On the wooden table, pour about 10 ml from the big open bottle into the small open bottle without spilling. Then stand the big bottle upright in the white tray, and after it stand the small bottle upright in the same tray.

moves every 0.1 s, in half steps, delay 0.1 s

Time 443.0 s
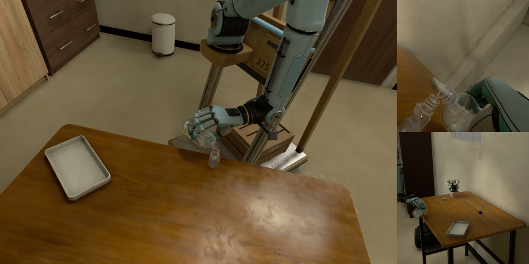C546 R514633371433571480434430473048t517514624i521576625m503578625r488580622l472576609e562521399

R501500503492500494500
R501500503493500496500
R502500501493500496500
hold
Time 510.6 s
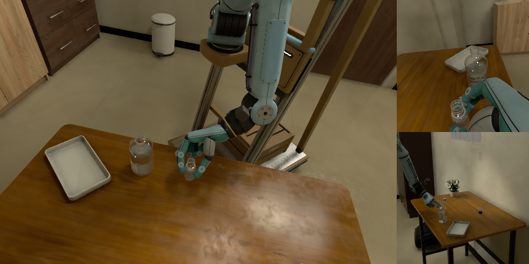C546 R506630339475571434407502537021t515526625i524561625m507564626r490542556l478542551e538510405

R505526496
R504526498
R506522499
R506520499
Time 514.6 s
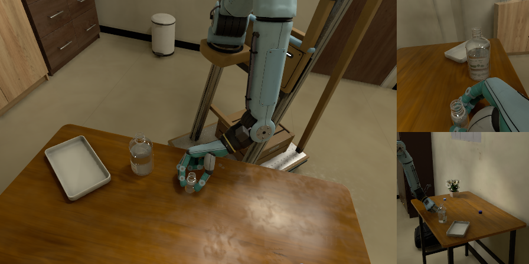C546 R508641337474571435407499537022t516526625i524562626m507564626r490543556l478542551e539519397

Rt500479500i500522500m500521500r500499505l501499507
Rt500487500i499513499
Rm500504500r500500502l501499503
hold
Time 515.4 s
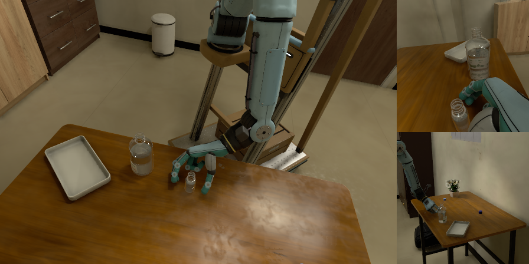C546 R508641337474571435407499537068t515505625i524588625m506588626r490541565l479539560e539519397

hold
R501494503t500496500i500503500m500504500
R501490506t500493500i500507500m500508500
R503484509t500490500i500510500m500510500
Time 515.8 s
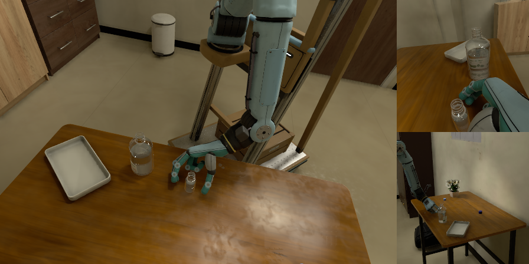C546 R508641337474571435407499537069t515505625i524589625m506589626r490540566l479539560e539519397

R504478512t500489499i499507500m500511499
R504470515t500490499i499507500m500510500
R504462519t500493498i500506499m500507499
R503456521i500505499m500504500
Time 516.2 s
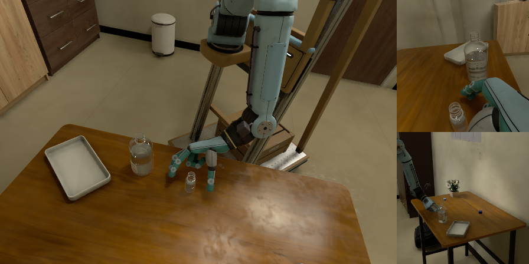C546 R508638338474571435407499537095t515491624i524601626m506602625r490540566l479539560e539517399

R500448522
R496444527
R491440530
R488440533
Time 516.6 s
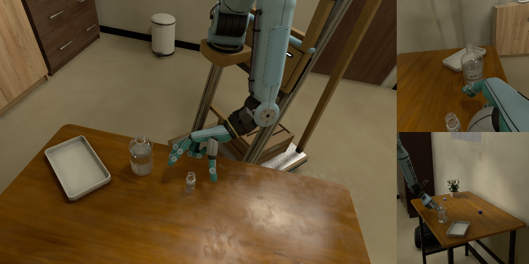C546 R508631342474571435407499537096t515487622i524605625m507607625r490540566l479539560e539510405

R482440534
R478440536
R474440538497500501500
R470442540493498503500
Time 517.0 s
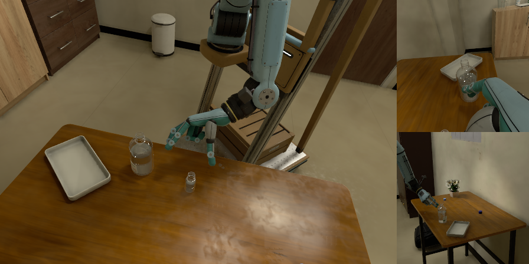C546 R505621347474571434407499536096t515487622i524605624m507607625r490540566l479539560e537502414

R466446540488496504500
R462452542485494504500
R458460541482494505500
R456468540481492507500
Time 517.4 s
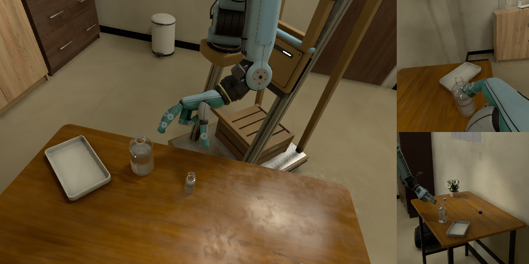C546 R500612354474567430406500535096t515487622i524605624m507607625r490540566l479539560e535495423

R454476536478492507500
R450484534477490506500
R453492531477490506500
R452496528477490506500
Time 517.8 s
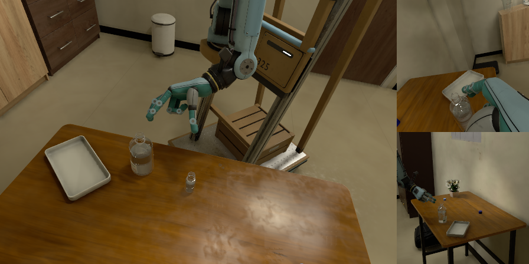C546 R492607359475557422405500530096t515487622i524605624m507607625r490540566l479539560e532492428

R457502524477492506500
R460508519479492505500
R464512514481492504500
R468516512483494503500
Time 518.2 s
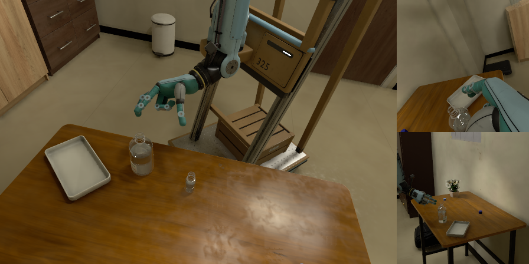C546 R484607363478546414403500525096t515487622i524605624m507607625r490540566l479539560e526494425

R472518510486494503500
R477520506488496504500
R481518504491496503500
R484516502
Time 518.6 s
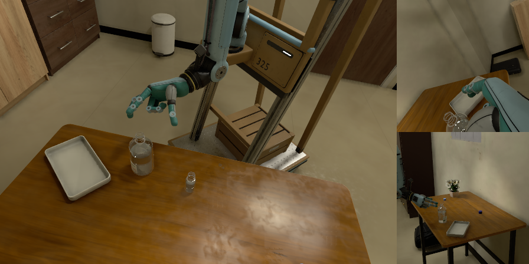C546 R479609364480538410402501521096t515487622i524605624m507607625r490540566l479539560e521499419

R487514501494498501500
R491510499
R493510500
R496506499
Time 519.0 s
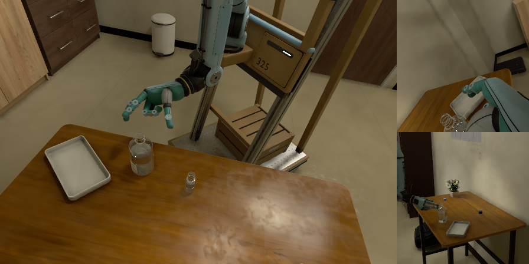C546 R477612364481535408402500520096t515487622i524605624m507607625r490540566l479539560e517503414

R497504501
hold
hold
hold
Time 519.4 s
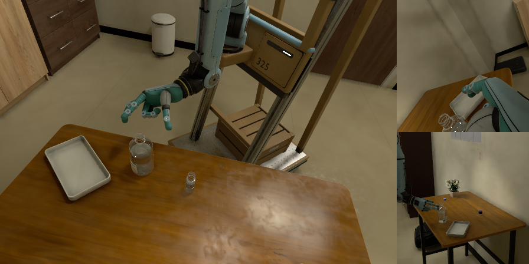C546 R476613364481534408402501520096t515487622i524605624m507607625r490540566l479539560e517505413

hold
Rr500500501
Ri499500500m499500500r500499514l500499504
R500498500i498500500m498500500r498511539l501500525
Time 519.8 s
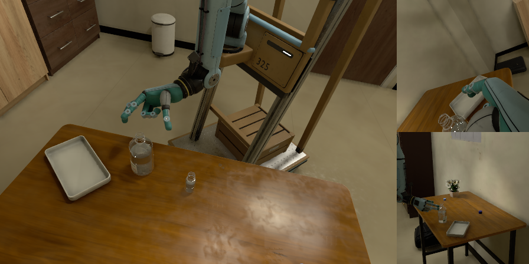C546 R476613364481534408402500520096t515487622i524605624m507607625r490540566l479539560e517505413

Rm498500500r497545553l497523545
Rr497560539l492558538
Rr499548514l492561515
Rr501526499l496536498
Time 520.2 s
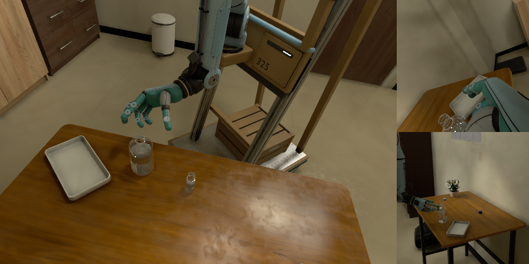C546 R476613364481534408402500520096t515487622i522605624m504607625r487579623l475563607e516505413

Rr501512498l500513495
Rl501506497
R500500500
R499504497
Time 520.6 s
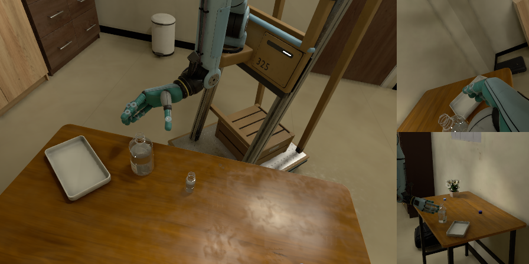C546 R476613364481534408402500520096t515488623i522605624m504607625r488606622l472601604e516505413

R499510494
R498514492
R498518489
R497520486e502524475
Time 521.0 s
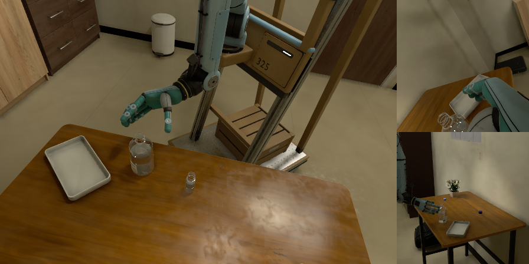C546 R476615363481534408402500520096t515488623i522605624m504607625r488606622l472604602e516506412

R496524485
R495528482
R495528479
R493528478
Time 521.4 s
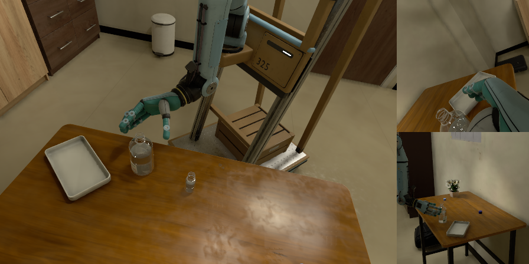C546 R475619360481534408402500520096t515488623i522605624m504607625r488606622l472604602e516510407

R494526477
R495526475
R497526476
R498524477
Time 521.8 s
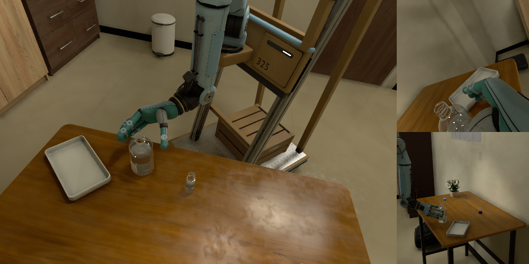C546 R473624356481534408402500520096t515488623i522605624m504607625r488606622l472604602e514515403

R499520480
R500514483
R498510484
R498508489
